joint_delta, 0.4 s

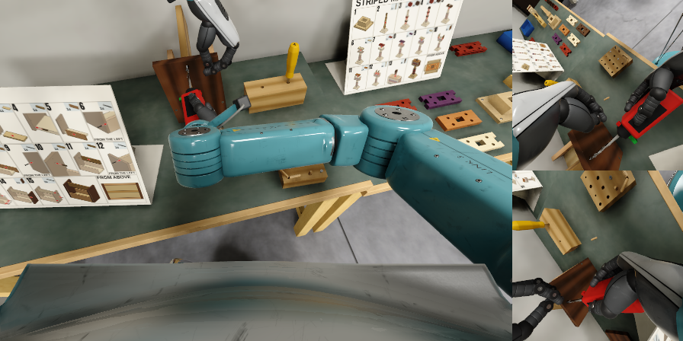R joints 68 -3 -90 103 10 -96 -111, 471 112 1010, 93 37 -2, 6 -20 -98, 28, tips 4 21 123, 22 57 122, 3 72 125. L joints 110 17 -106 71 111 -76 -26, 528 101 1052, -11 46 -88, -21 86 47, 0, tips 14 -57 116, 21 -45 120, 4 -51 122. Torso joints 330. Base. Head 0 62. Camera 120 -2 1367, 47 0 -88, 0 -100 0

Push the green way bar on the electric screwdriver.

R506494510467517520483485t516548480i498484492m502484494 L500500500500500500500510t501523508i501485505m500492504 B500500500
